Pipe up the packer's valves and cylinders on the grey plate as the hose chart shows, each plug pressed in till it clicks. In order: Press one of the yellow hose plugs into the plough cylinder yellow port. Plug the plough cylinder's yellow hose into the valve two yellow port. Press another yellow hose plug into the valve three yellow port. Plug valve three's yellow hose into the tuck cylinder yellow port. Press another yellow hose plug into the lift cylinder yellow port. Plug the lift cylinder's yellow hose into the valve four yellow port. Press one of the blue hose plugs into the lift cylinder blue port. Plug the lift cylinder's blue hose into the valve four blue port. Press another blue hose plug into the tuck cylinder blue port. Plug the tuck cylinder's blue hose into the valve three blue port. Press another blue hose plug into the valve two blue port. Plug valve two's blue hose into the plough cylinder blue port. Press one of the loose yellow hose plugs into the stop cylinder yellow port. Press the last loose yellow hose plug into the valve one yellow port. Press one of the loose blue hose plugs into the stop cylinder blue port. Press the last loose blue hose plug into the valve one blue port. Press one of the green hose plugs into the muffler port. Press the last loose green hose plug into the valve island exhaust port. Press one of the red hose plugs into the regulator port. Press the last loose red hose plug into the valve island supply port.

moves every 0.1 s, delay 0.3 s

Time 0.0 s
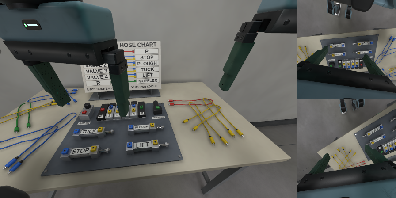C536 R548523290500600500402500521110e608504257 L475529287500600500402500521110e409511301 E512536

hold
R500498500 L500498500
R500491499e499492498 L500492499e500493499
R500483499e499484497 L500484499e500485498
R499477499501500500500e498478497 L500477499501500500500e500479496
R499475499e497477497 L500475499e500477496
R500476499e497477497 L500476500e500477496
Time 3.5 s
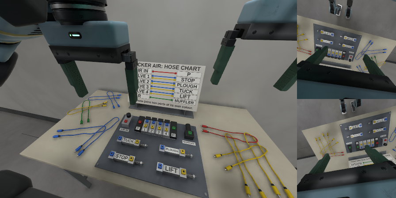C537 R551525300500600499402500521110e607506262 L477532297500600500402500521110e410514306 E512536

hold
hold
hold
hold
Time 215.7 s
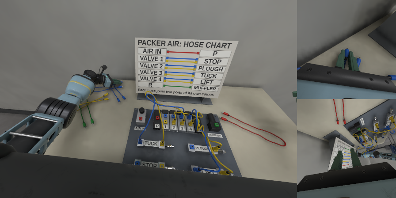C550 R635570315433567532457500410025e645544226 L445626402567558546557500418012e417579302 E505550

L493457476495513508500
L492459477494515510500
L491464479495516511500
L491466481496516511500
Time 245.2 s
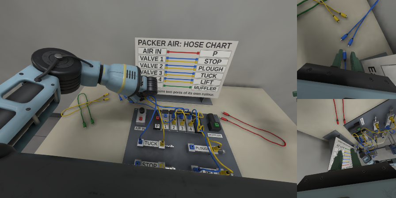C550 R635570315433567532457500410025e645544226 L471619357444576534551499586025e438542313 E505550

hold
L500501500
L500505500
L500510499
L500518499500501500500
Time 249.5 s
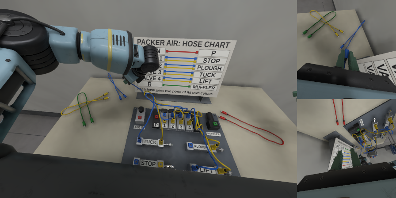C550 R635570315433567532457500410025e645544226 L469588359444576534553500585012e433523310 E505550

L493499513 B488491500
L492500513 B488491499
L491500513 B487491499
L492500513 B487491500
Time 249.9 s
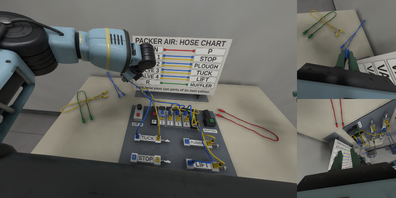C550 R635570315433567532457500410025e645544226 L466588363444576534552500585012e431524310 E505550

L492500512 B488490500
L492500512 B489491500
L493500512 B489492500
L493500511 B490492500
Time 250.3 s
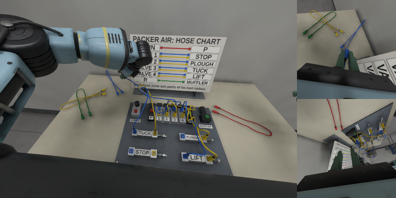C550 R635570315433567532457500410025e645544226 L463588369444575534552500585012e431525310 E505550

L493500509 B491493500
L495500508 B493494500
L496500507 B494495500
L497500505 B495497500
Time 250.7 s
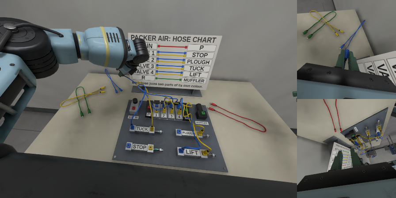C550 R635570315433567532457500410025e646544226 L459588375444576534552500585012e430527310 E505550

L498500503 B497498500
hold
hold
L500501501
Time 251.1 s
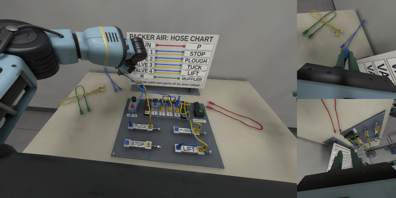C550 R635570315433567532457500410025e645544226 L457588377444575534552500585012e430527311 E505550

hold
hold
hold
hold
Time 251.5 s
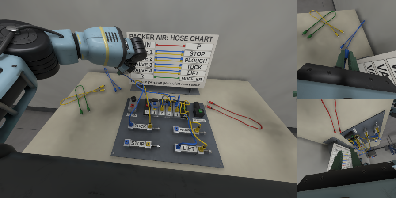C550 R635570315433567532457500410025e645544226 L457588377444575534552500585012e430527311 E505550

L502492498500499498500
L504482494499498495500
L509475486498497492500
L516475478497496489500
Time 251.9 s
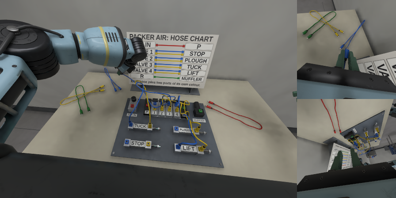C550 R635570315433567532457500410025e645544226 L457588377444575535553500585012e430527311 E505550

L523480470497495486500
L527489464496494483500e486492496
L527496463496493482500e484495496
L526500464496493482500e486498498
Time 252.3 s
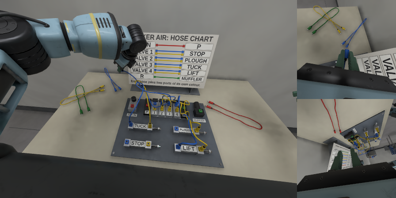C550 R635570315433567532457500410025e645544226 L461578372452582531549496587012e426522309 E505550

L526502465496494483500
L525502467496494482500
L524503469496493482500
L524502470496493482500
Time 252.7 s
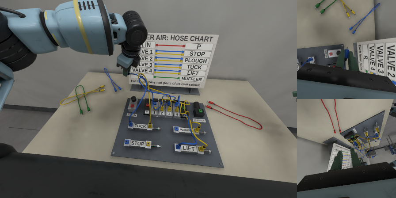C550 R635570315433567532457500409025e645544226 L473576356472593523538489592012e420520307 E505550

L524501470496494482500
L524501470496494483500
L523500470496494483500
L522499470496494482500e487508497
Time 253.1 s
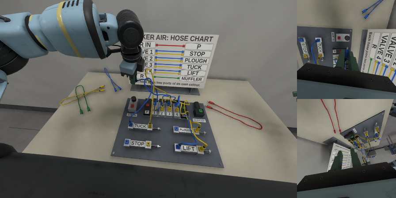C550 R635570315433567532457500410025e645544226 L484576342496599517525485596012e414523307 E505550

L523498471496494482500e488508497
L524499471496494482500e490511498
L524500470496494482500e490511498
L523502470496494483500
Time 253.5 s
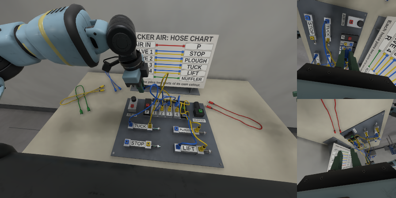C550 R635570315433567532457500410025e645544226 L494576329521597512512485598012e407526305 E505550

L524506470496494483500
L523512471497494482500
L520524476497494482500
L518535482496494482500
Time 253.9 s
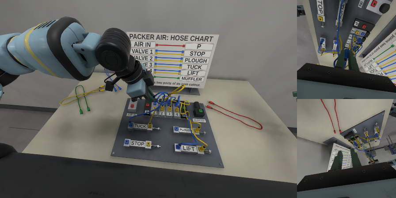C550 R635570315433567531457500409025e645544226 L505576316544589510499489599012e403531305 E505550

L521541489496495483500
L525542494497495486500
L527538498499497491500
L528531501500499496500e523528503
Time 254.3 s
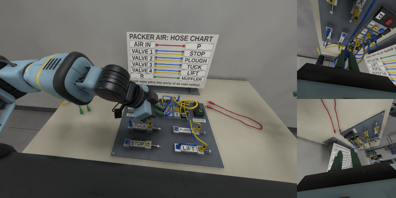C550 R635570315433567532457500410025e645544226 L514586305565575511487496599012e401545305 E505550

L525525503
L521520504
L516515503
L513511502
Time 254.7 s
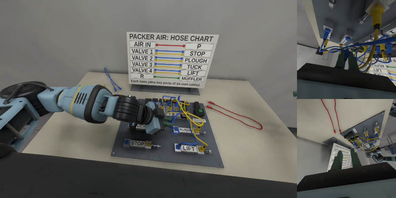C550 R635570315433567532457500410025e645544226 L526602304575565512483501599012e408563305 E505550

L509508501
L506505501
L503502501
hold
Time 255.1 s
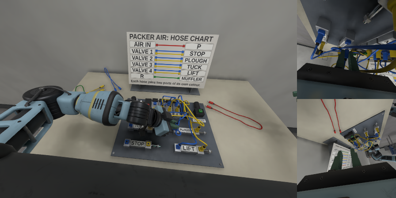C550 R635570315433567532457500410025e645544226 L533609305575565513483501599012e415568306 E505550

hold
L501502500
L502505500
L502507500
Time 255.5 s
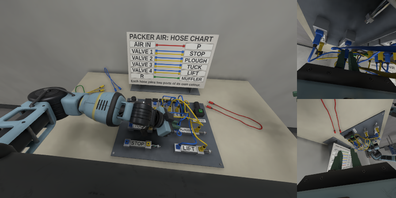C550 R635570315433567532457500410025e645544226 L535611306575565513483501598012e417569306 E505550

L501507500
L501508500
L501512500499500500500
L501516500
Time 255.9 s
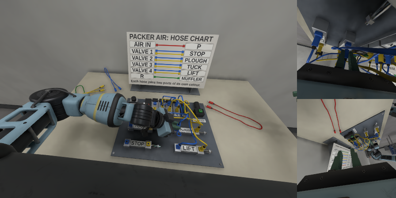C550 R635570315433567532457500410025e645544226 L535612306575565513483501598012e417570306 E505550

L501519500
L501519500
hold
L502507500
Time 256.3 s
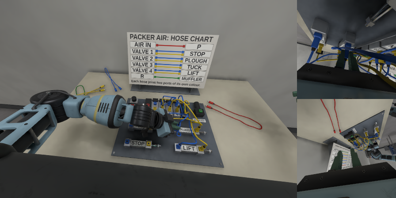C550 R635570315433567532457500410025e646544226 L536613306577563513483501599012e417572305 E505550

L502503500
L502501500
L502500500
L502499500
